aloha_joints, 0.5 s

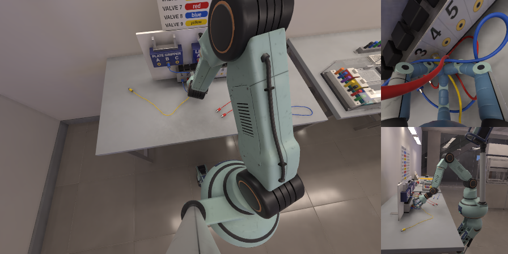R joints -16 37 120 34 -36 150, 566 89 38, 75 -11 -66, -66 -19 -72, 1, tips 0 -9 130, 8 2 133, -8 2 133. Torso joints 285. Base. Head -9 68. Camera 28 201 661, 37 -6 -93, -16 -99 0
[-0.277, 0.643, 2.101, 0.588, -0.631, 2.616, 0.01, 0.000, -0.009, 0.130, 0.008, 0.002, 0.133, -0.008, 0.002, 0.133, 0.285, 0.000, 0.000, 0.000, -0.160, 1.189]

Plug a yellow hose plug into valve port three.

[-0.278, 0.642, 2.102, 0.591, -0.629, 2.616, 0.20, 0.000, -0.021, 0.133, 0.018, 0.010, 0.133, -0.021, 0.012, 0.133, 0.285, 0.000, 0.000, 0.000, -0.159, 1.189]
